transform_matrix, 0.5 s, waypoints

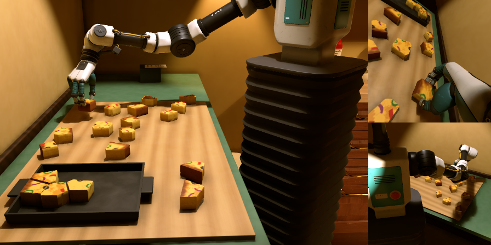R 525 -529 81, 0 0 -100, 89 45 0, 41, tips 16 17 124, 23 73 126, 6 74 125, -10 40 61, -21 39 55. Base. Camera 1062 545 439, -64 -68 -36, -73 68 1
matrix: -0.454 0.891 0.000 0.525 0.891 0.454 -0.002 -0.529 -0.002 -0.001 -1.000 0.081; gripper: 0.041; thumb: 0.016 0.017 0.124; index: 0.023 0.073 0.126; middle: 0.006 0.074 0.125; ring: -0.010 0.040 0.061; little: -0.021 0.039 0.055
base: 0.000 0.000 0.000

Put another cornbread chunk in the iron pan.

matrix: 0.046 0.999 -0.005 0.584 0.999 -0.046 0.001 -0.463 0.001 -0.005 -1.000 0.096; gripper: 0.026; thumb: 0.016 0.025 0.123; index: 0.023 0.069 0.125; middle: 0.006 0.070 0.124; ring: -0.010 0.041 0.057; little: -0.021 0.040 0.052
